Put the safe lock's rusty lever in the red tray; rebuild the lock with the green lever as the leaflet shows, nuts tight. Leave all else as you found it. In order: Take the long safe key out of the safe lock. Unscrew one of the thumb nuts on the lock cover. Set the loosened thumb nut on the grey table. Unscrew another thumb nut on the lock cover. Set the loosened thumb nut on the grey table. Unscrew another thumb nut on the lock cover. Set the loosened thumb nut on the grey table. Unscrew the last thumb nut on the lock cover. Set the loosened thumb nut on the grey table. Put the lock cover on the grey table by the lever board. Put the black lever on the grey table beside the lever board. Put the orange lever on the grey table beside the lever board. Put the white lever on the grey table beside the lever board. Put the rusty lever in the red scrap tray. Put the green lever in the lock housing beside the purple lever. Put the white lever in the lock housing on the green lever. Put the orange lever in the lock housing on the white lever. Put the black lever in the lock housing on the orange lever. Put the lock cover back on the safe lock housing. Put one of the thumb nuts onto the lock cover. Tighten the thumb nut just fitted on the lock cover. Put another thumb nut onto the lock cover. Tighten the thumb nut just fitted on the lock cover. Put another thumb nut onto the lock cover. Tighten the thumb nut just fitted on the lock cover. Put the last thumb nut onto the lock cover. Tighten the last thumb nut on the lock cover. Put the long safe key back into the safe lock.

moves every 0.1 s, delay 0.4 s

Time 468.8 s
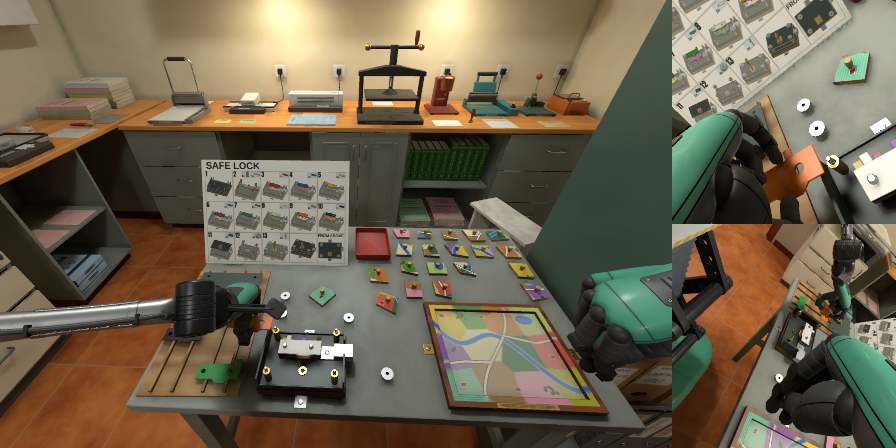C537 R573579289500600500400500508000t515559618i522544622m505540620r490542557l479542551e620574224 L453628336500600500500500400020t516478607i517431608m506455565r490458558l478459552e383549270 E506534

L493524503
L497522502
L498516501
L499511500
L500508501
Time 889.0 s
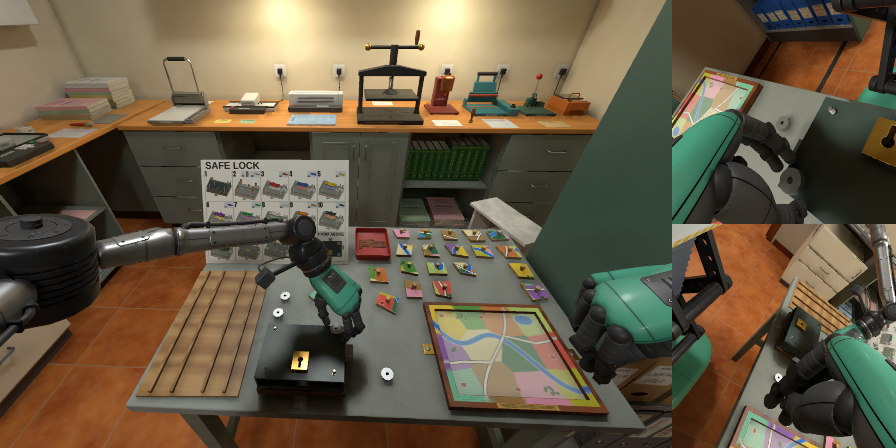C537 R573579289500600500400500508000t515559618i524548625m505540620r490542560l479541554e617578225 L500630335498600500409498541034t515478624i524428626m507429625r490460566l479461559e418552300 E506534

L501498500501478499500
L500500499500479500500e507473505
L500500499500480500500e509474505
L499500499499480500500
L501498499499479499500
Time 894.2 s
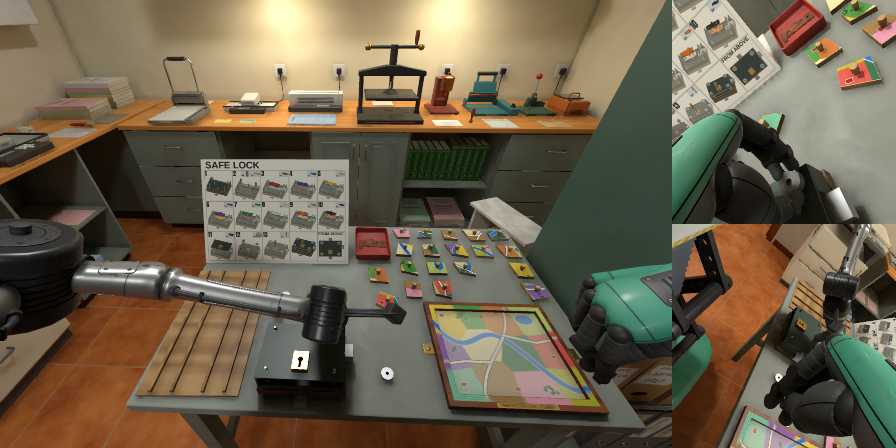C537 R573579289500600500400500508000t515559618i524548625m505540620r490542560l479541554e617577225 L499630334499600500488500401015t516469624i524439626m506439625r489457556l478458551e415552299 E506534

L500500500500532500500t499483494
L500500500499532500500
L500500499499532500500e510469507
L500500500500528500500e516467509
L499499501500522500500e514478507
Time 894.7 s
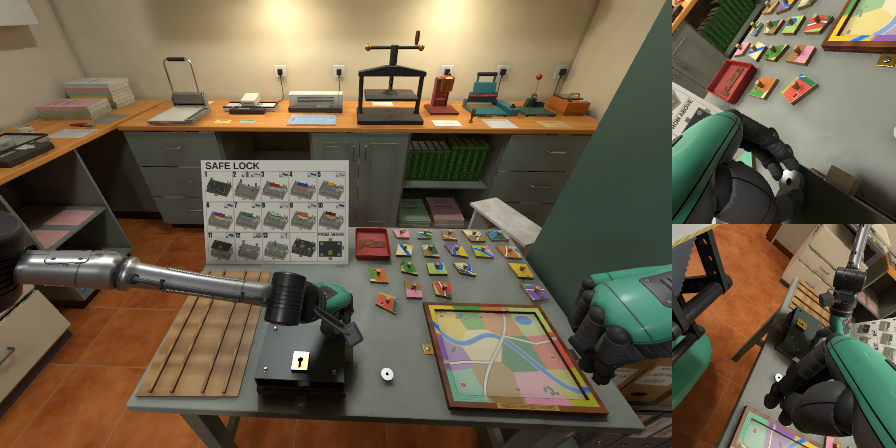C537 R573579289500600500400500508000t515559618i524548625m505540620r490542560l479541554e617578225 L499630334499600501435500424015t516469624i524438626m506439625r489457556l478458551e409545297 E506534

L499499501500520500500t503483495m500509497e503500502
L500499501500522500500e492523496
L500500501500526500500
L499500500500529500500
L500500500500531500500
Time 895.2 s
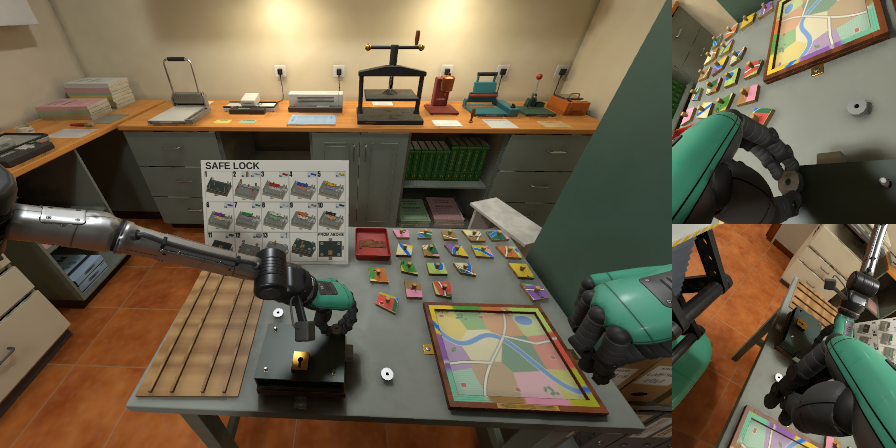C537 R573579289500600500400500508000t515559618i524548625m505540620r490542560l479541554e617577226 L499629334499600500407500464015t513469624i524439625m506438625r489457556l478458551e413534300 E506534

L500500500500533500500
L500500500500533500500
L500500500500532500500e522510509
L500500500500532500500e526506510
L500500500500533500500e529505510
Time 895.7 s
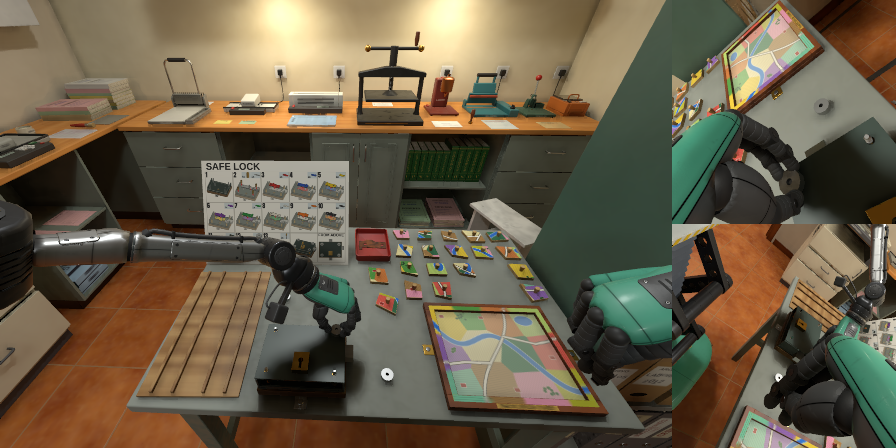C537 R573580289500600500400500508000t515559618i524548625m505540620r490542560l479541554e617578226 L500630335499600501401499513015t515469624i524439625m506439625r489457556l478458551e413549299 E506534

L500500500500532500500e531504508
L500500500500532501500e532503508
L500500500500532501500e532502507
L500500500500532501500e532502505
L500499500501532501500t500482495e532500503
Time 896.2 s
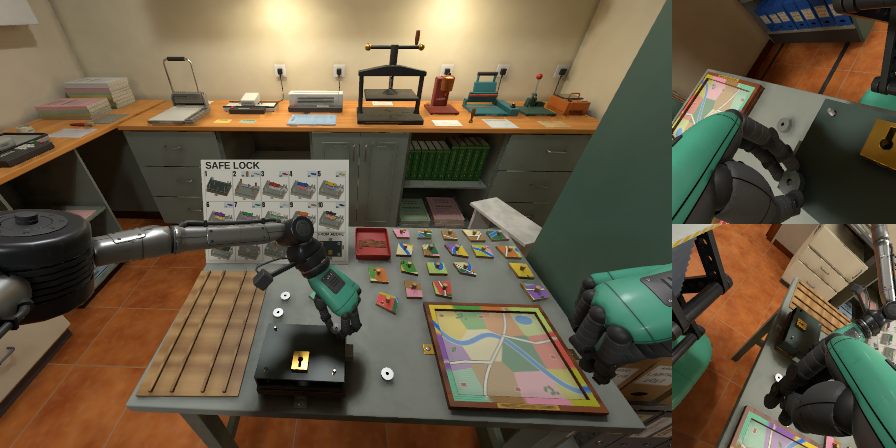C537 R573579289500600500400500508000t515559618i524548625m505540620r490542560l479541554e617577225 L500630335501600501425500566015t515469624i524439625m506439625r489457556l478458551e427553303 E506534

L500499500501529500500e529499501
L500500500500523500500e522500501
L500500499500515501500e515500501
L500500500500507501500
L500499500
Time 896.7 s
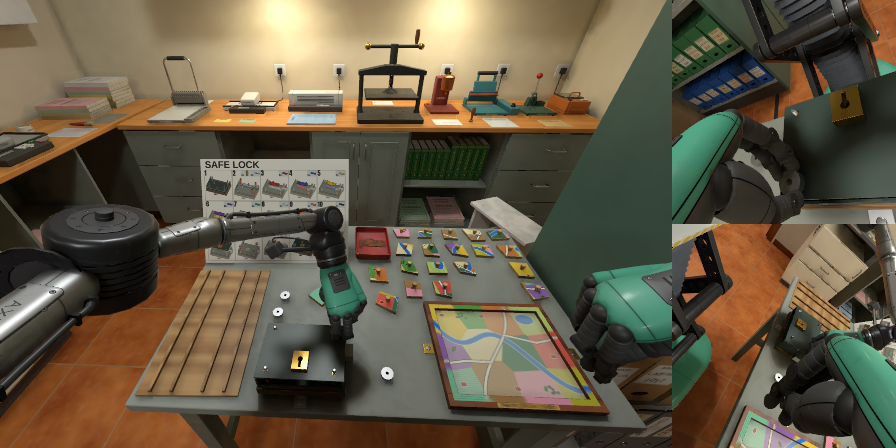C537 R573579289500600500400500508000t515559618i524548625m505540620r490542560l479541554e617577225 L500630334500600501474499597015t515469624i524439625m506439625r489457556l478458551e443553305 E506534

hold
hold
hold
hold
hold
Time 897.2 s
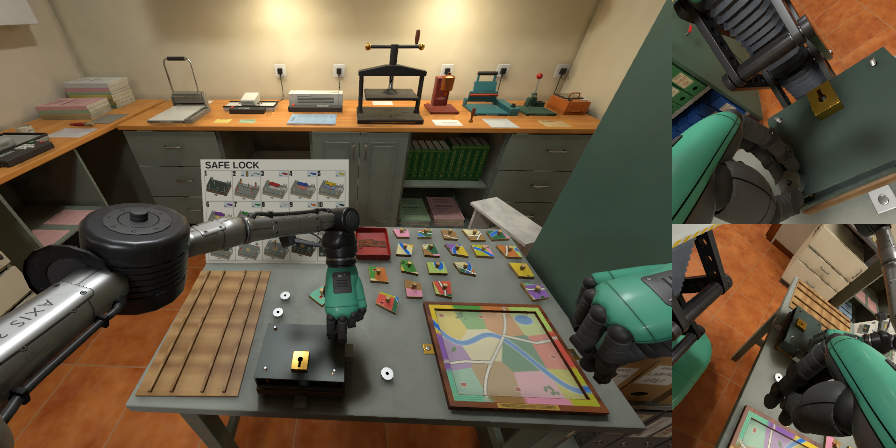C537 R573579289500600500400500508000t515559618i524548625m505540620r490542560l479541554e617577226 L500630334500600500492500600015t515469625i524439625m506439625r489457556l478458551e447553306 E506534

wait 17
Lt499482494i498510497m500508496
hold
hold
Lt500485495i498509497m501507496
Lt500488496i499508498m501506497
hold
Lm500506497
hold
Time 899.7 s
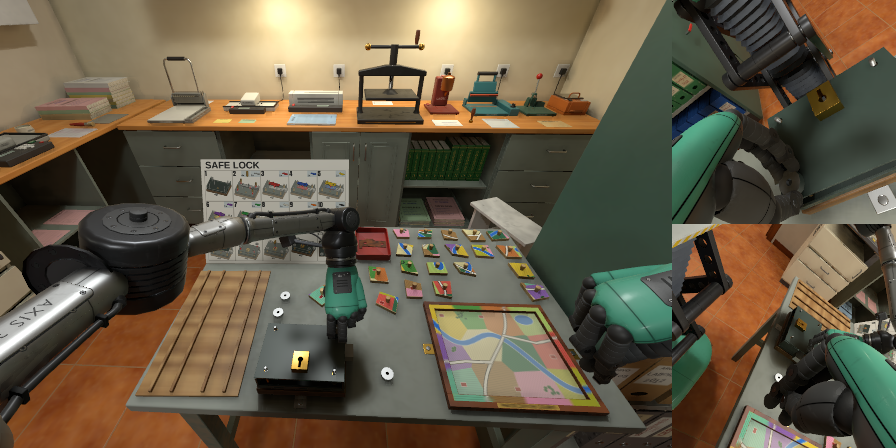C537 R573579289500600500400500508000t515559618i524548625m505540620r490542560l479541554e617577225 L500630334500600500492500600015t514469624i524439626m506439625r489457556l478458551e447553306 E506534

L500500500500503500500
L500500499500507500500
L500500499500512500500t501487496
L500500500500515500500t501485496
L500500500500514500500t501486496m500505498
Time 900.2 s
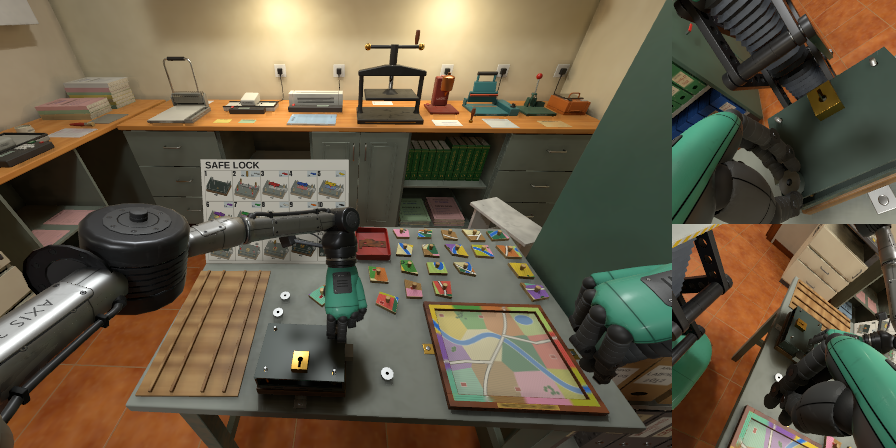C537 R573579289500600500400500508000t515559618i524548625m505540620r490542560l479541554e617577226 L500630334500600500492500600016t514470624i525439626m506438625r489457556l478458551e447553306 E506534

L500500500500511500500i498508497
L500500500500507500500
hold
hold
Lt501484495i497509497m500506497
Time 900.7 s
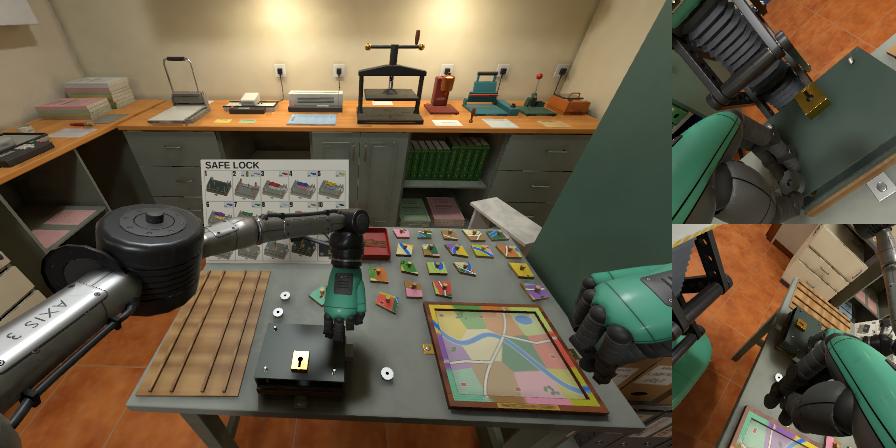C537 R573579289500600500400500508000t515559618i524548625m505540620r490542560l479541554e617578226 L500630334500600500514500599016t514470624i525440626m506439625r489457556l478458551e452553306 E506534

Lt501482494i497510497m500507497
Lt501481494
hold
Li498511496m500508497
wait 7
L500500500501504500500
L500500500501508500500
L500500500500513500500
L500500500500515500500
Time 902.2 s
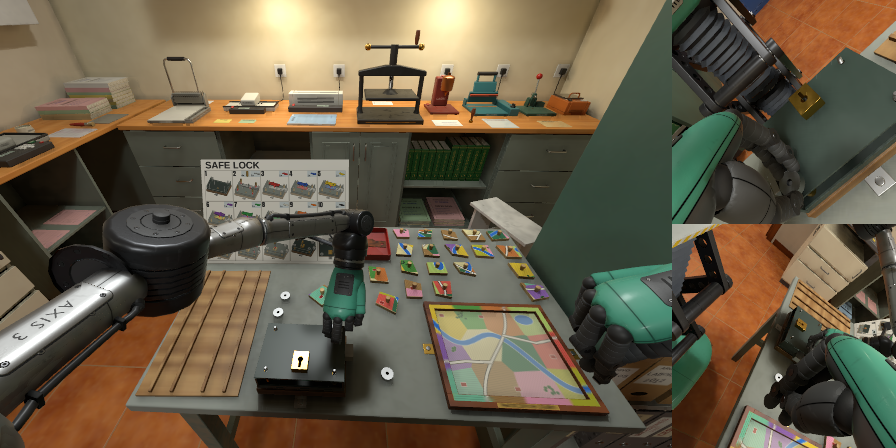C537 R573579289500600500400500508000t515559618i524548625m505540620r490542560l479541554e617578226 L500630334500600500518500598016t515470624i524440626m507439625r489457556l478458551e452553305 E506534

L500500500500514500500e509496499
L500500500500510500500e507496500
L500500500500506500500
hold
hold
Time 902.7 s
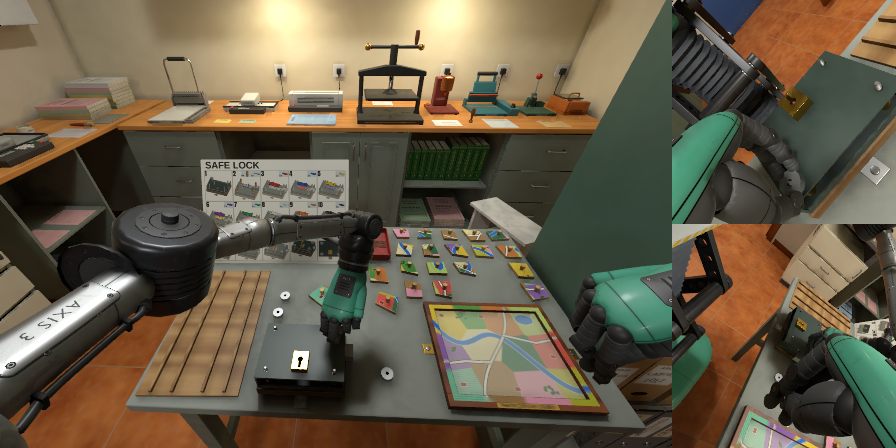C537 R573579289500600500400500508000t515559618i524548625m505540620r490542560l479541554e617578226 L500630334501600500538499592016t515470624i524439626m507439625r489457556l478458551e455553305 E506534

hold
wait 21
L500500500500503500500
L500501500500506500500
L500501500500510500500
L500501500500512500500
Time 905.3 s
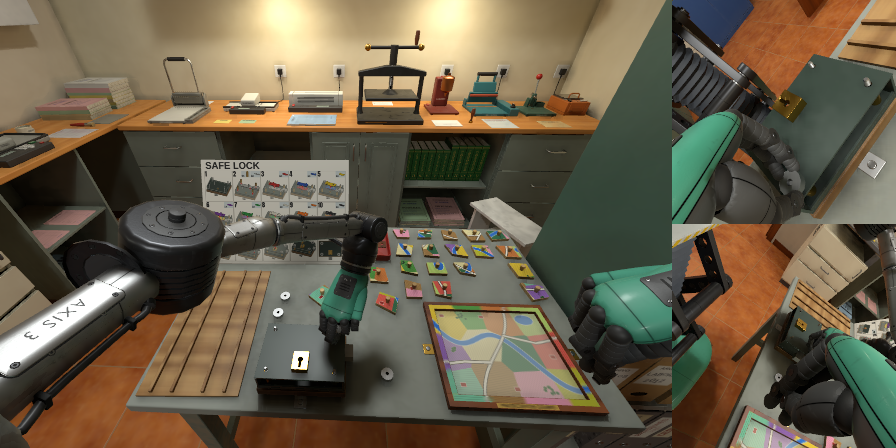C537 R573579289500600500400500508000t515559618i524548625m505540620r490542560l479541554e617578226 L500630334501600500543499590016t515470624i524439626m507439625r489457556l478458551e456552305 E506534

L500500500500513500500
L500500500500513500500
L500500501501512500500
L500500500501509500500t500486496i498508498m500505498
Lt500495499i499503499m500502499
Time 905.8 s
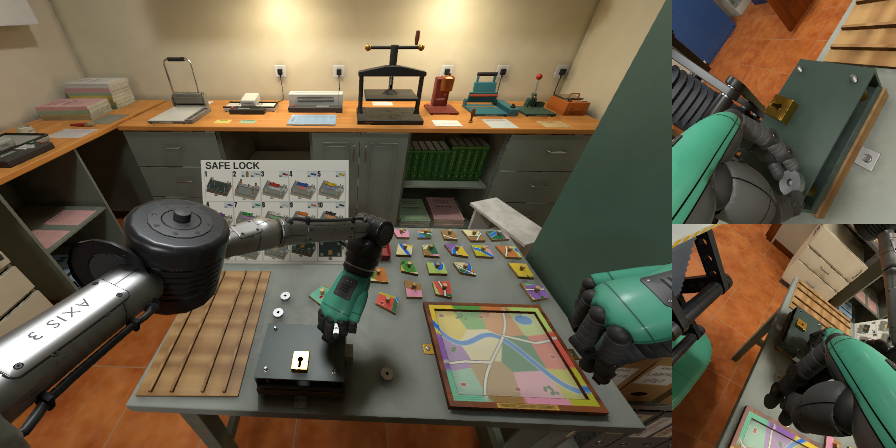C537 R573579289500600500400500508000t515559618i524548625m505540620r490542560l479541554e617578226 L500630334501600500557499582015t515470624i524439626m507439625r489457556l478458551e458552305 E506534

Lt500501500i500500499m500499500
Lt499501500i500499500m500499500
Lt499502500i500499500m500498500
Lt499502500i500498500m500498500
Lt499506500i500493500m500494500r500501501l500501501
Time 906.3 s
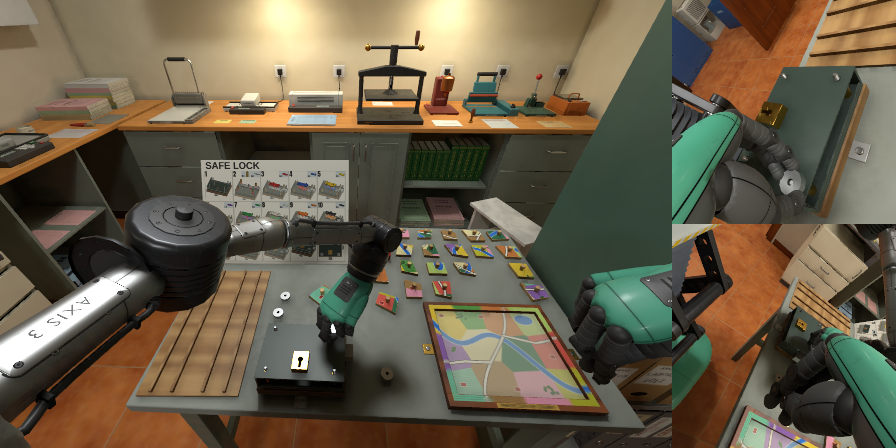C537 R573579289500600500400500508000t515559618i524548625m505540620r490542560l479541554e617578226 L500630334501600501567499574018t516471624i524438626m506438625r489457556l478458551e458551305 E506534

Lt500506500i500491500m500491500r501503503l500500503
L500500500t500504500i500494500m500494500r500502506l500501504
Lr500501504l501502506
Lr500500503
Lr500500502l500500502
Lr500500502l500500502
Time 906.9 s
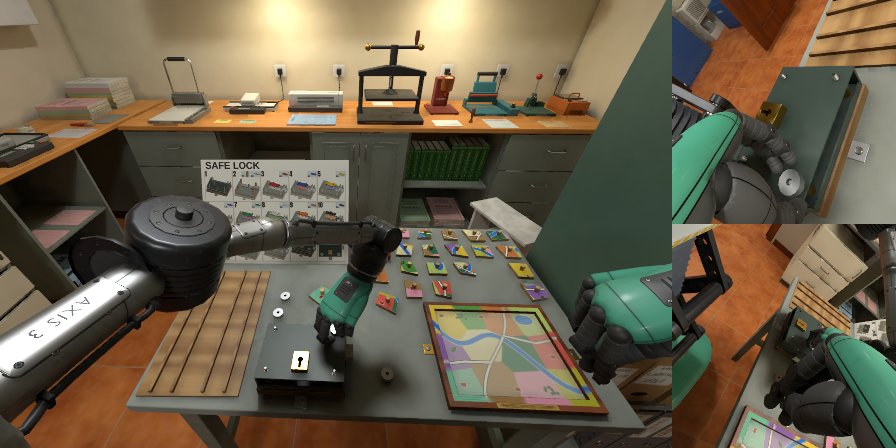C537 R573579289500600500400500508000t515559618i524548625m505540620r490542560l479541554e617578226 L500630334501600501567499574034t515478625i524429626m506429625r490460559l478459554e458551305 E506534

Lr500500502
Lr500500502
Lr500500502
Lr500500502
hold
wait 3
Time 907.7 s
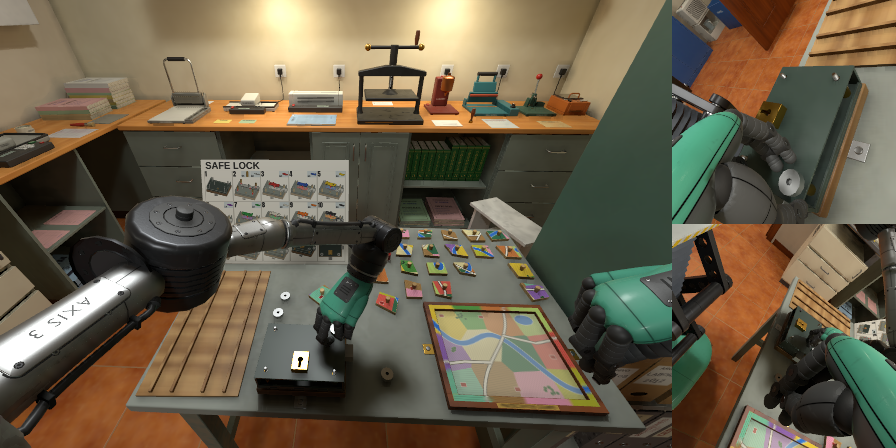C537 R573579289500600500400500508000t515559618i524548625m505540620r490542560l479541554e617578226 L500630334501600501567499574034t515478624i524429626m506429625r490460566l478460559e459551305 E506534

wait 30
L500500500500492500500
L499499499500484500500
L499499499499475500500e494502501
L500500500500469500500e490502501
L500500501500466500500e485504501
L500500500500467499500t500498500i500502500m500502500e480504501
L500500500500472499500t500495499i499504499r500500499e480502501
L499499500500479500500t500499500i500501500r500499500
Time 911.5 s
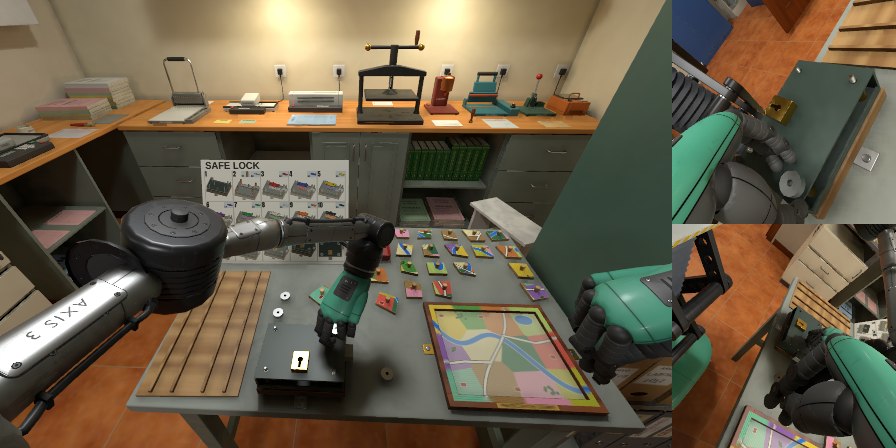C537 R573579289500600500400500508000t515559618i524548625m505540620r490542560l479541554e617578226 L500630334500600501545499589034t515478624i524429626m506429625r490460566l478460559e456552305 E506534

L499499500499488500500r500499500
Li500499500r500500501
hold
Lt500497500i500504500m500502500
Lt500495500i500505500m500504500
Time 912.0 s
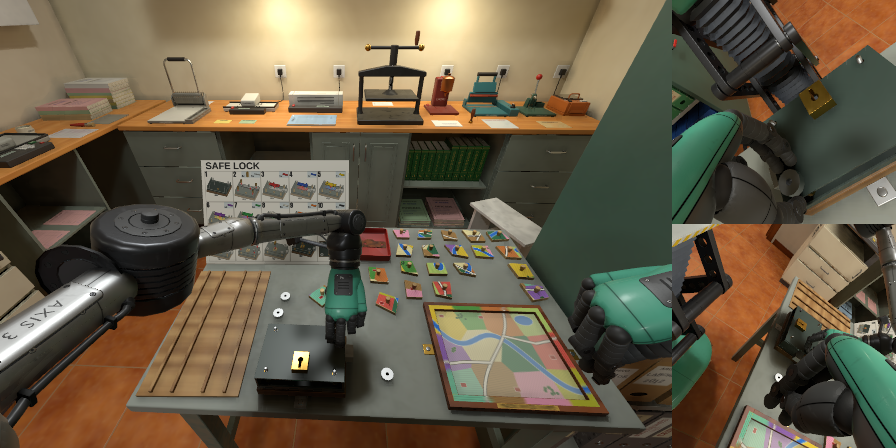C537 R573579289500600500400500508000t515559618i524548625m505540620r490542560l479541554e617578226 L500630334499600501497499600030t515475624i524431625m506430625r490459566l478460559e448553306 E506534

Lt500495500i500505500m500505500
Lt500495500i500505500m500505500
Lt500496500i500505500m500505500
Lt500501500i500505500m500505500
Lt500498500i500501500m500501500
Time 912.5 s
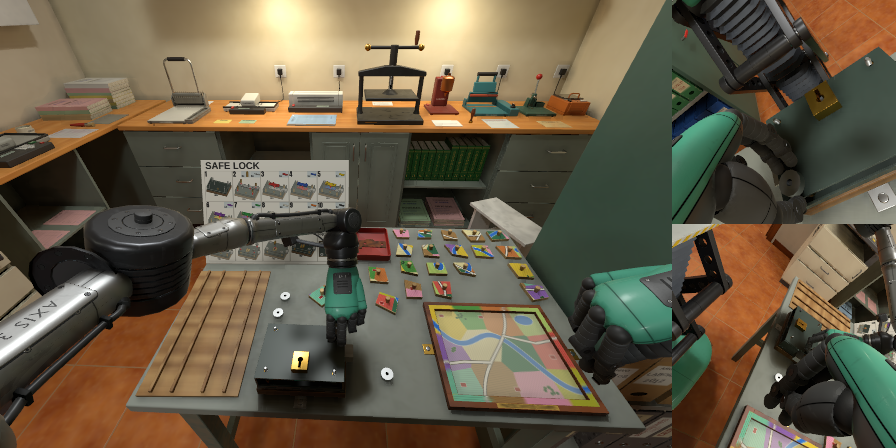C537 R573579289500600500400500508000t515559618i524548625m505540620r490542560l479541554e617578226 L500630334500600500495500600024t515473624i524434625m506433625r490460567l478460559e448554306 E506534

Lt500489497i499504498m500504498r500500498l501500499
Lt501479494i498507497m499507497r500500497l501500498
Lt502476491i498511496m499510495r500500497l501500497
Lr500500497
Li498511496m500511495r500500497l500500498
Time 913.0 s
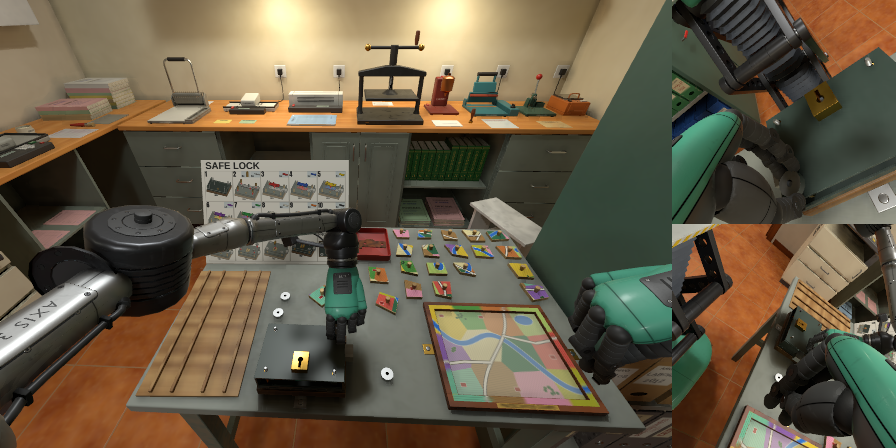C537 R573579289500600500400500508000t515559618i524548625m505540620r490542560l479541554e617578226 L500630334500600500495500600019t515472625i524439626m507437626r490460566l478460559e448554306 E506534

L500500499501501500500t502478492r500500497l500500498
L500500499501504500500r500500497l500499498
L500499499500508500500
L500499500500512500500r500499497l500499498
L501499500500514500500t501479493i499510497m500510496l500499498
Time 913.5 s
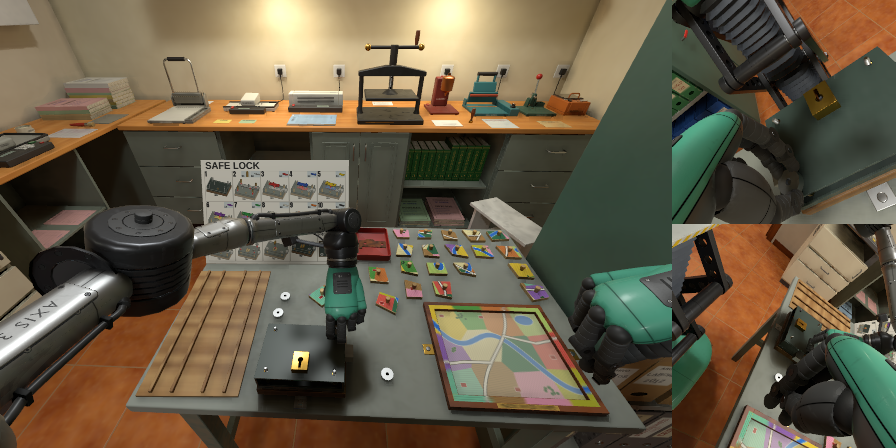C537 R573579289500600500400500508000t515559618i524548625m505540620r490542560l479541554e617578225 L500630334500600500495500600016t515469624i524439625m506437625r490460562l479460555e448554306 E506534

L500499499500515500500t499484495i499508498m500507497r500499498l500499498
L500500499500515500500t498483494r500499498l500499498
L500500499500516500500t498480494i498510497m499508497
L500500499500516500500t498478492i498511496m499509496r500499499
L500500499500516501500t497477492r499498499e510495500
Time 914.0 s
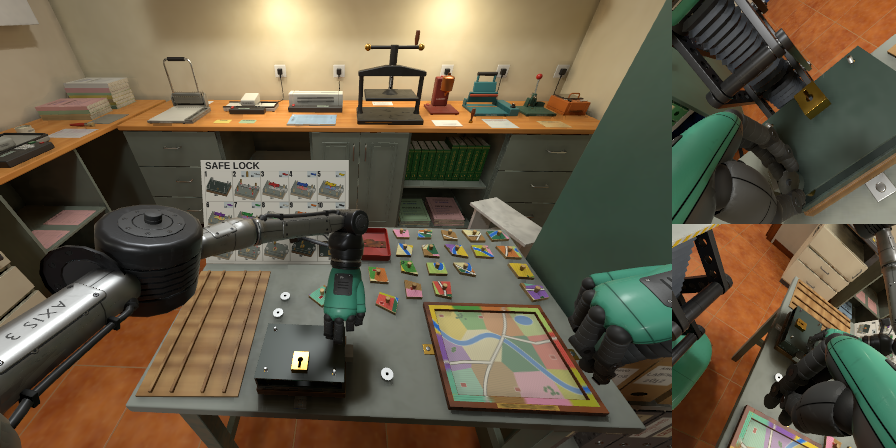C537 R573579289500600500400500508000t515559618i524548625m505540620r490542560l479541554e617578225 L500630334500600501514499599016t518469624i524439625m506438625r490459558l478459552e452554305 E506534

L500500500500515501500
L500500500500515500500t496477492m500508497
L500500500500516500500
L500500500500516500500t495478492i499512496
L500500500500514500500
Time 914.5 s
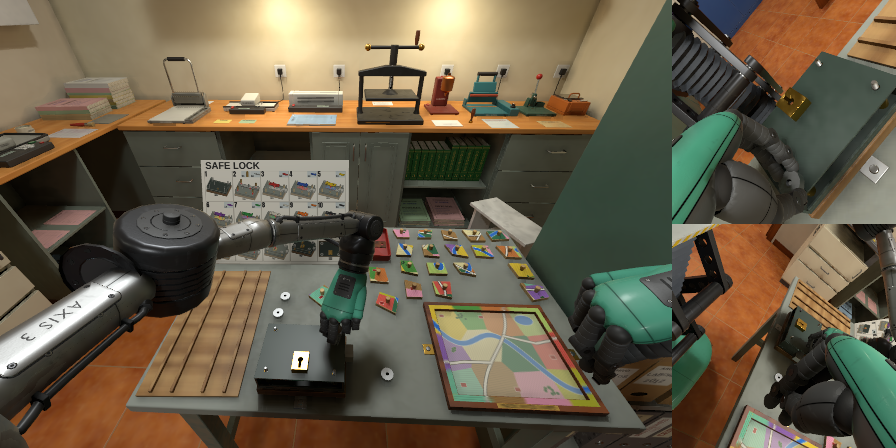C537 R573579289500600500400500508000t515559618i524548625m505540620r490542560l479541554e617578226 L500630334500600501541499591015t519469624i523439625m505439624r490457556l478458551e457552305 E506534

L500500500500511500500t494478492
L500500499500508500500
hold
Lt493478491
hold
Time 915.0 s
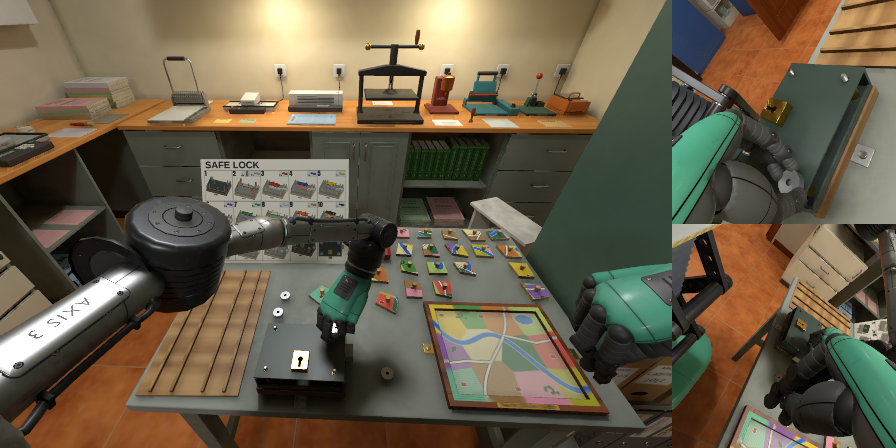C537 R573579289500600500400500508000t515559618i524548625m505540620r490542560l479541554e617577226 L500630334501600500563499577015t519469624i524439625m505439625r490457556l478458551e459551305 E506534

hold
L500500499500501500500t492478491i498511496
hold
hold
Lt491478492m501508497
hold
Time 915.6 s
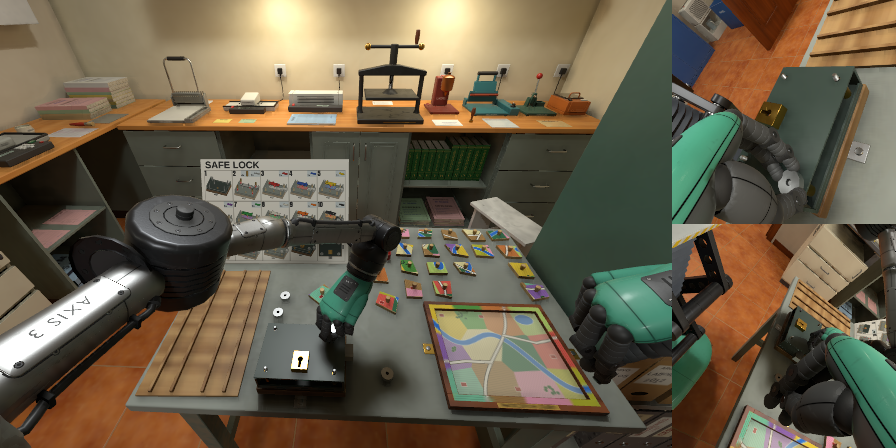C537 R573579289500600500400500508000t515559618i524548625m505540620r490542560l479541554e617577225 L500630334501600500567499574015t519469624i524439625m505439625r490457556l478458551e459551305 E506534

hold
hold
hold
hold
Lt491478491
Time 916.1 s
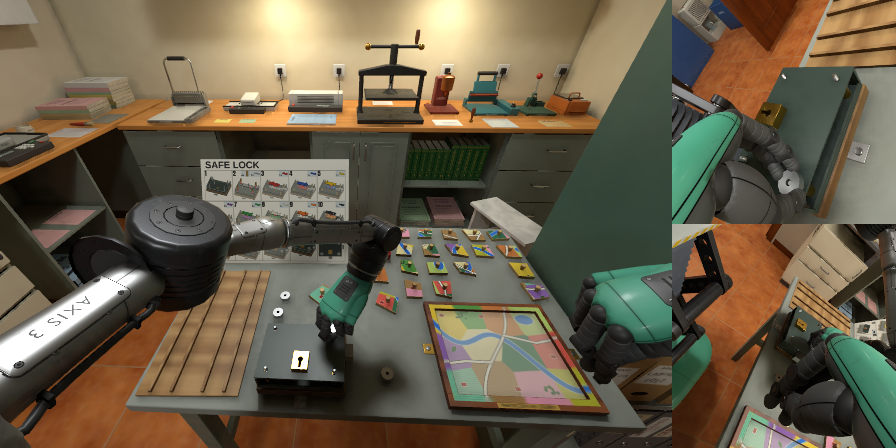C537 R573579289500600500400500508000t515559618i524548625m505540620r490542560l479541554e617577225 L500630334501600500567499574015t517469624i524439625m506439625r490457556l478458551e459551305 E506534

hold
Lt494487496i499506498m500505498
Lt500499500i500501500m500501500
Lt500501500i500499500m500499500
Lt500501500i500498500m500498500
Lt499501500i500498500m500498500
Lt499502500i500497500m500497500
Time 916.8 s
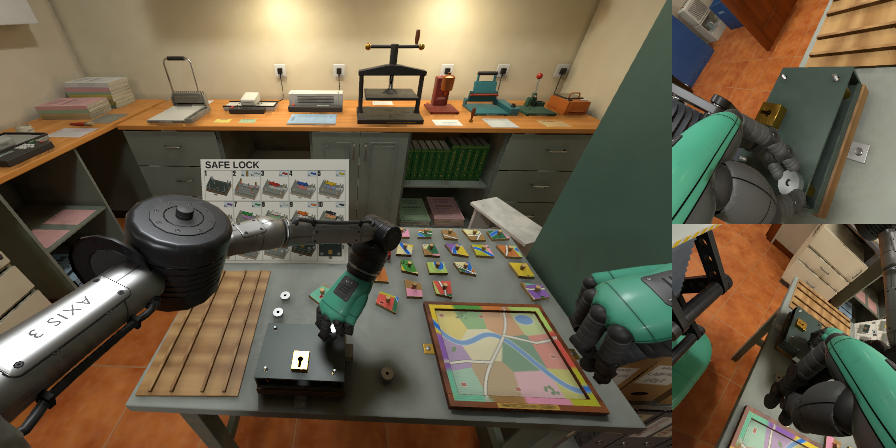C537 R573579289500600500400500508000t515559618i524548625m505540620r490542560l479541554e617577226 L500630334501600500567499574016t518470624i524439625m506438625r490457556l478458551e459551305 E506534

Lt498507500i500492500m500493500r500501502l500501501
Lt497508499m500493500r500502506l501503503
Lt498504500i499495500r500501504l500502504
Lr501503504l501501506
Lt499499500r501502504
Ll501500504
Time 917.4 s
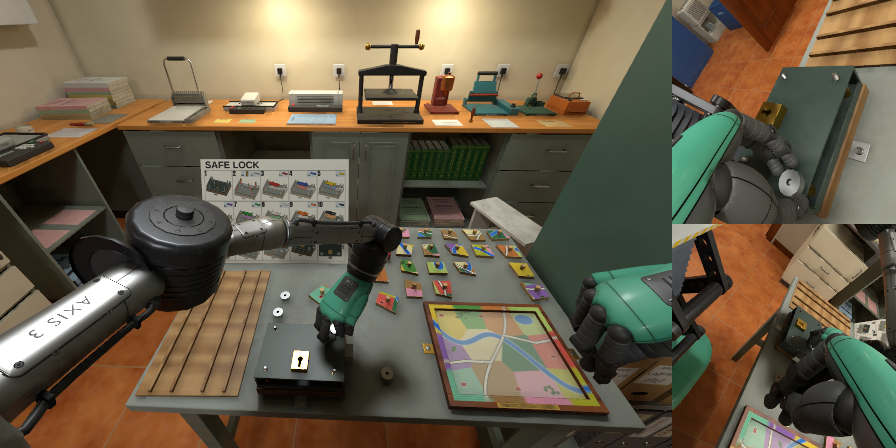C537 R573579289500600500400500508000t515559618i524548625m505540620r490542560l479541554e617577226 L500630334501600500567499574032t517477625i524431625m506431625r490458558l478459552e459551305 E506534

Lr500500502l500500502
Lr500500502
hold
Lr499499502
hold
hold
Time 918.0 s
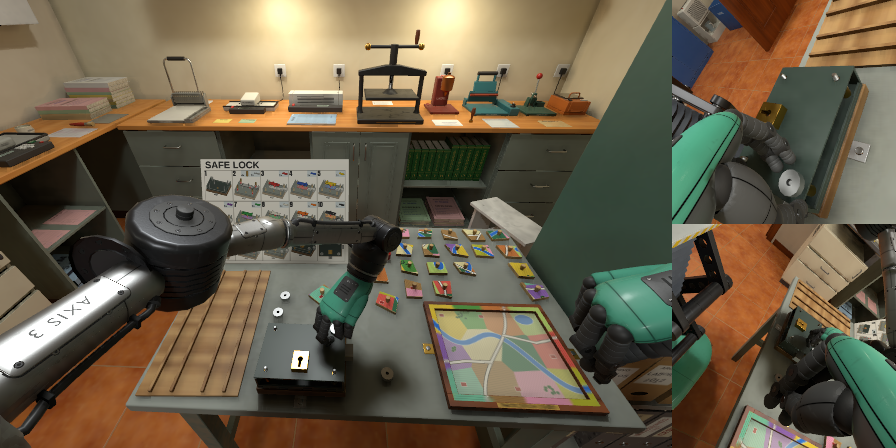C537 R573579289500600500400500508000t515559618i524548625m505540620r490542560l479541554e617577226 L500630334501600500567499574034t515478624i523429625m506429625r490460566l479460559e459551305 E506534

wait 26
L500500500500492500500
L500500500500483500500
L500500500500475500500e494502500
L500499500500469500500e490502501
L500499501500466500500e484503501
L499500500500467500500t500498500i500501500m500501500e480504501
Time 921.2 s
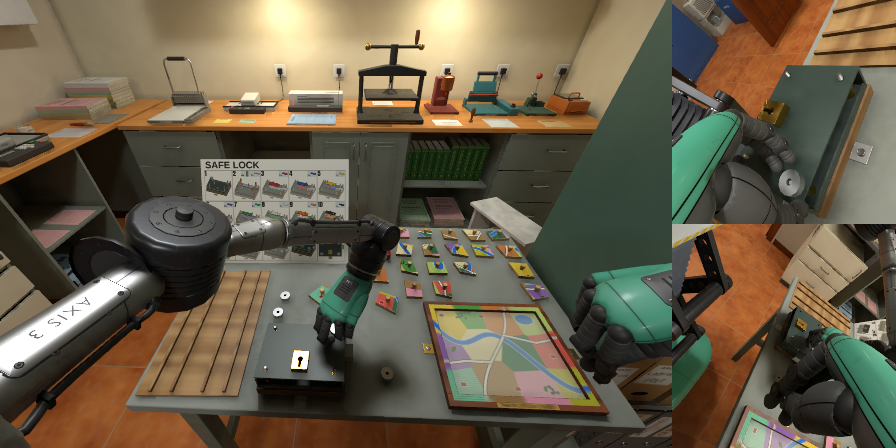C537 R573579289500600500400500508000t515559618i524548625m505540620r490542560l479541554e617577226 L500630334500600500558500581034t515478624i523429625m506429625r490460566l478460559e458552305 E506534

L500500500500472499500t500495499i500502499m500502499r500500499e480502501
L500500500500479499500t500499500i500501500m500501500
L500500499500488500500t500495499i500503499m500503499
Lt501490498i500505499m500505499r500500497l501500498
Lt500501501i500499501m500499501r500500501l500501501
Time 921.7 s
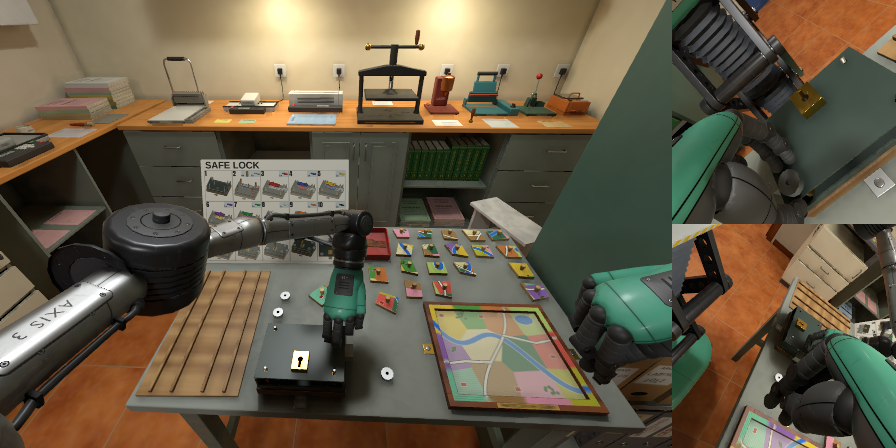C537 R573579289500600500400500508000t515559618i524548625m505540620r490542560l479541554e617578225 L500630334500600501506499600031t515476624i523430625m506430625r490460566l478460559e450553306 E506534

L500500500t500504501i500499501m500500501r500500501
Li500502501m500503501
Li500505500m500505500
Li500505500m500505500
Li500506500m500505500
